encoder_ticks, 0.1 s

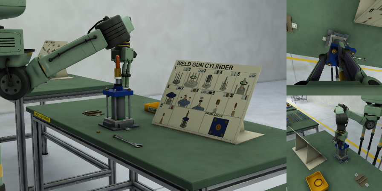R joints 35 116 -87 92 -62 100 42, 703 106 174, -10 -10 -99, 28 -96 7, 21. Torso joints 570. Base. Camera -193 -1353 408, 56 81 -17, 82 -57 0
2447,3373,1056,3093,1346,3184,2523,21,570,0,0,2048

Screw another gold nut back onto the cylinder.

2447,3374,1054,3091,1348,3183,2533,28,570,0,0,2048
